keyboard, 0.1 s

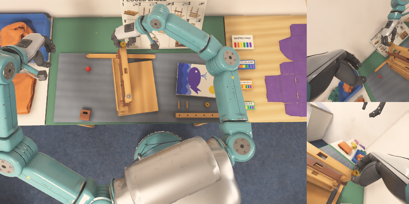R -121 822 392, -20 98 -2, -98 -20 2, 16, tips 15 31 124, 24 62 125, 5 62 125. L -336 646 264, 0 100 0, -5 0 -100, 33, tips 15 -23 125, 24 -70 125, 7 -71 126. Base. Camera 1154, 0 98 18, 100 0 0

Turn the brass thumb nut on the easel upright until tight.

R> r1 k2 e9 l1 x15
